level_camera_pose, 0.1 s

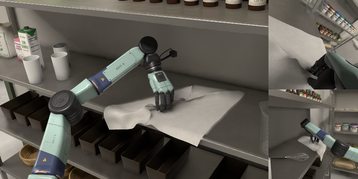R 77 624 1044, 0 100 -1, 41 -1 -91, 4, tips 14 34 123, 21 52 125, 3 54 125, -14 61 124, -31 61 112. Camera 640, -4 46 89, 100 8 0
R519656511500600499541499409004t500500500i500500500m500500500r500500500l500500500

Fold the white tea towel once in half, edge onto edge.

R520656510500600499541499409075t501465501i500541500m501538500r501526498l503530496
